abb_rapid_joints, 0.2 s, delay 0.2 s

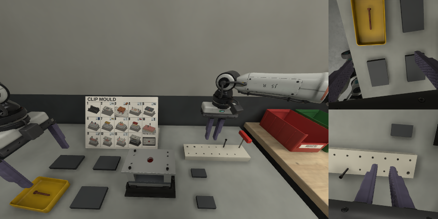R joints 113 36 -114 83 -70 82 48, 528 -220 159, -1 1 -100, 10 99 1, 24. L joints 103 77 -90 109 -83 101 -60, 395 397 177, 0 0 -100, 100 -4 0, 128. Torso joints 393. Base. Camera 160 -1 526, 86 -1 -51, -1 -100 0
T_ROB_R: MoveAbsJ [112.6,35.8,-114.1,83.0,-70.0,82.4,48.0], vmax, fine, tool0;
T_ROB_R: g_MoveTo 24.5;
T_ROB_L: MoveAbsJ [102.6,77.4,-89.7,109.3,-83.2,100.6,-59.7], vmax, fine, tool0;
T_ROB_L: g_MoveTo 127.9;
Set_torso [393.0];
Set_base [0.0,0.0,0.0];

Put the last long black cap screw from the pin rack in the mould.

T_ROB_R: MoveAbsJ [108.5,40.2,-114.6,71.3,-72.4,83.1,11.0], vmax, fine, tool0;
T_ROB_L: MoveAbsJ [102.4,77.4,-89.8,109.4,-83.3,100.4,-59.7], vmax, fine, tool0;
Set_torso [394.6];
Set_base [0.0,-0.2,0.0];
